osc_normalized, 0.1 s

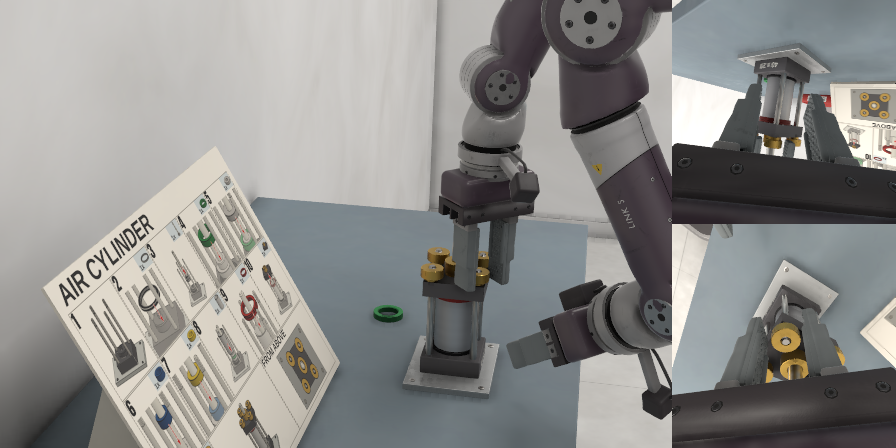R 446 19 140, 0 0 -100, 65 76 0, 35. L 367 73 88, 66 -48 -57, 59 81 0, 42. Base. Camera 173 1162 633, 34 -87 -35, -93 -37 1

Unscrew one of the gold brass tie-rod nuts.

[0.016, 0.008, 0.001, 0.002, -0.003, -0.333, 0.26, 0.000, 0.000, 0.000, 0.000, 0.000, 0.000, 0.11, 0.000, 0.000, 0.000]
